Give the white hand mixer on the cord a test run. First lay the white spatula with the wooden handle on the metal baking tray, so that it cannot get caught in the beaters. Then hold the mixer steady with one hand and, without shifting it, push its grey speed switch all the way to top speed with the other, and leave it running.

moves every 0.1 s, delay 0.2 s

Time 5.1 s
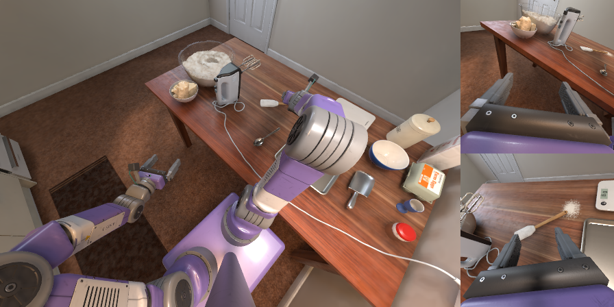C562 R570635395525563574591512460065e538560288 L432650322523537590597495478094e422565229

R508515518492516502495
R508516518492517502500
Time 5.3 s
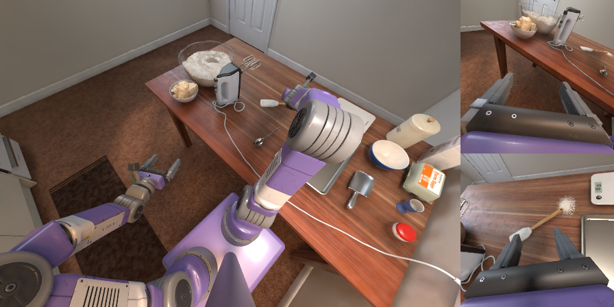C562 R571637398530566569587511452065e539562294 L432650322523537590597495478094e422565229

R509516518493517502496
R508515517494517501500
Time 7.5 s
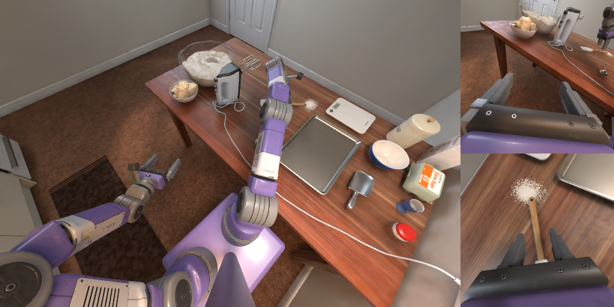C562 R581663421556583502494507400049e537609346 L432650322523537590597495478094e422565230

R496517504
R499513502
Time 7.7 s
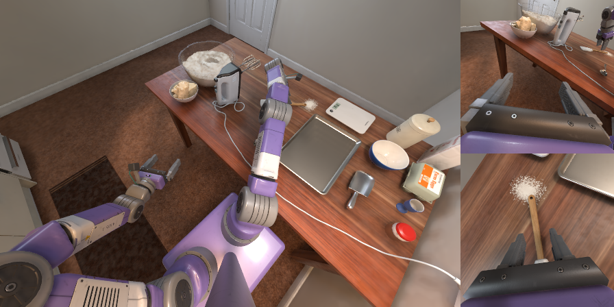C562 R580666422556583502493507400049e537612347 L432650322523537590597495478094e422565230

R502509501
R503508501
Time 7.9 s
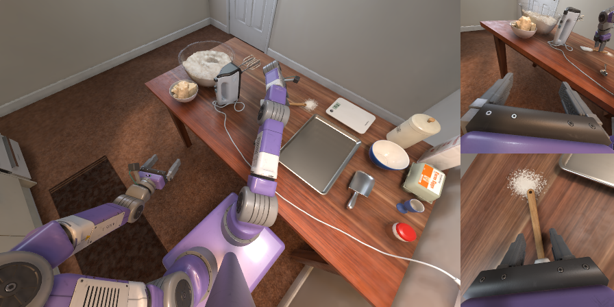C562 R579669423556583502493507401049e536614348 L432650322523537590597495478094e422565229

R504507501
R504506500
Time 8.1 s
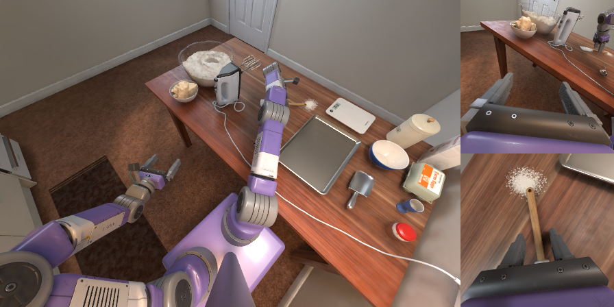C562 R580671423556583501493507400049e537615348 L432650322523537590597495478094e422565229

R503504500
hold
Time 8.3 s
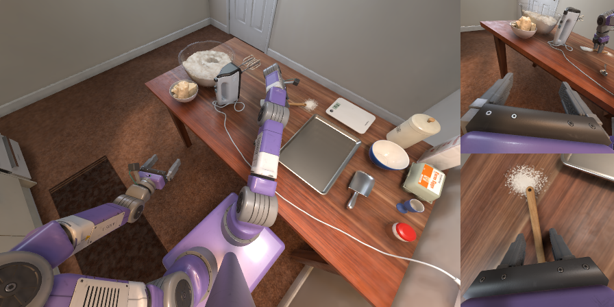C562 R581672423556583502493507401049e537616348 L432650322523537590597495478094e422565230

hold
R502503500500500500460
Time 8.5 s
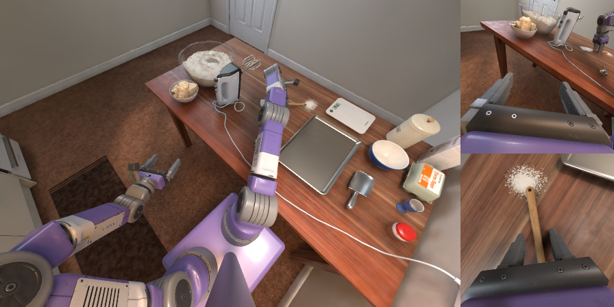C562 R581672423556583501493507401049e537616348 L432650322523537590597495478094e422565230

R502502500500500499460
R502502500500500499460
hold
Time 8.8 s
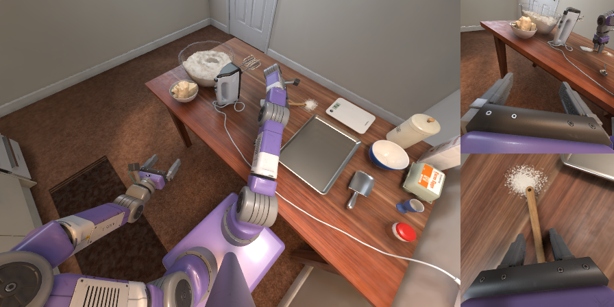C562 R581672423556583501492507401049e537616348 L432650322523537590597495478094e422565230

hold
R502501502501499500463
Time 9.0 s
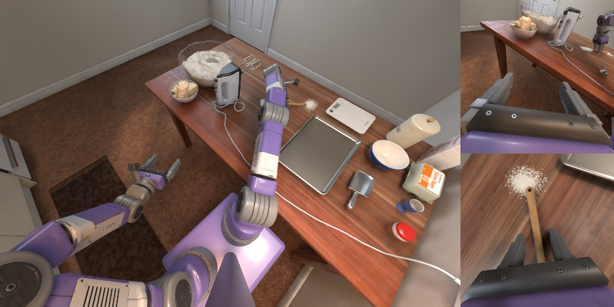C562 R581672423556583501492506400030e537616348 L432650322523537590597495478094e422565230

hold
hold
